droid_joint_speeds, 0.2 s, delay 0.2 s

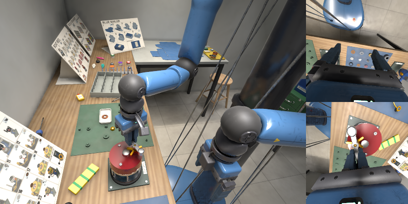R joints -39 1 104 0 -105 101, 361 10 167, 0 0 -100, 89 46 0, 13. L joints -10 -47 141 0 -94 10, 159 201 192, 0 0 -100, 0 100 0, 94. Torso joints 845. Base. Camera 407 399 645, -22 -76 -61, -97 21 9

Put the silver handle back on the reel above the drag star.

[0.01, 0.00, -0.03, 0.00, 0.02, -0.01, 1.00, -0.01, 0.01, 0.00, 0.00, -0.01, 0.01, 0.00, 0.000, 0.000, 0.000, 0.00]
